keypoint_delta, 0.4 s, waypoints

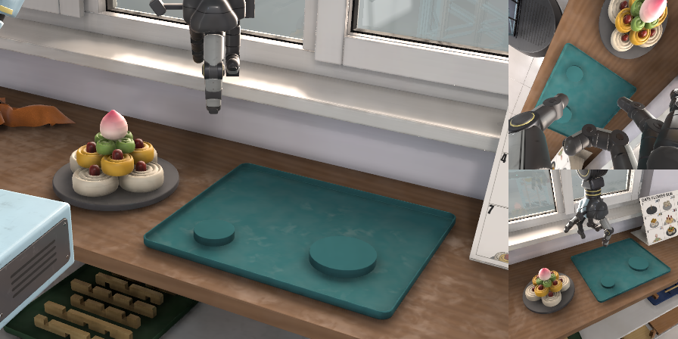R -56 470 1331, 0 100 0, -3 0 100, 88, tips 0 -57 176, 30 126 156, 0 55 178, -30 -25 119. Camera 716, 1 42 91, 100 -2 0

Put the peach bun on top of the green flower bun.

done
